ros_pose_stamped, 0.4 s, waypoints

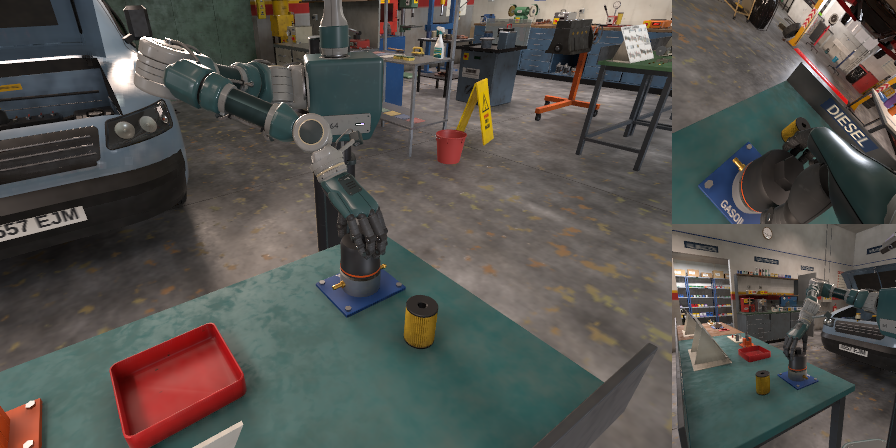R 515 -13 118, 0 -1 -100, 77 64 -1, 82, tips 14 0 125, 21 97 125, 4 97 125, -13 89 122, -27 90 109. Base. Camera 1160 -119 531, -86 8 -50, 11 99 -3
pose: {position: {x: 0.5152, y: -0.0126, z: 0.1175}, orientation: {x: 0.427, y: 0.904, z: -0.004, w: 0.001}}
gripper: {position: 0.0817}
thumb: {thumb_x: 0.0144, thumb_y: 0.0003, thumb_z: 0.1246}
index: {index_x: 0.0214, index_y: 0.0971, index_z: 0.1249}
middle: {middle_x: 0.0039, middle_y: 0.0968, middle_z: 0.1252}
ring: {ring_x: -0.0130, ring_y: 0.0893, ring_z: 0.1216}
little: {little_x: -0.0268, little_y: 0.0901, little_z: 0.1089}
base: {forward: 0.0000, left: 0.0000, turn_left: 0.000}

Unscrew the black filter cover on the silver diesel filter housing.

pose: {position: {x: 0.5172, y: -0.0126, z: 0.1171}, orientation: {x: 0.725, y: 0.688, z: -0.002, w: 0.001}}
gripper: {position: 0.0960}
thumb: {thumb_x: 0.0155, thumb_y: -0.0123, thumb_z: 0.1231}
index: {index_x: 0.0213, index_y: 0.1063, index_z: 0.1239}
middle: {middle_x: 0.0039, middle_y: 0.1065, middle_z: 0.1254}
ring: {ring_x: -0.0126, ring_y: 0.1045, ring_z: 0.1214}
little: {little_x: -0.0277, little_y: 0.1032, little_z: 0.1029}
base: {forward: 0.0001, left: 0.0000, turn_left: 0.000}
